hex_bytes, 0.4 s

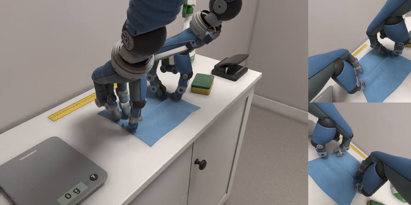R 46 441 748, 1 100 -1, -88 1 47, 36, tips 27 44 198, 42 105 200, 11 105 199, -18 65 107. L -79 441 606, 1 100 -1, 59 -2 -81, 35, tips 26 -44 198, 42 -105 200, 11 -106 199, -19 -65 107. Camera 472, 0 55 84, 100 1 0

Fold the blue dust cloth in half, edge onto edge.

7FD7FB841800800800C448008008008008008008008008008008008008047FF84A800800800C54800800800800800800800800800800800800
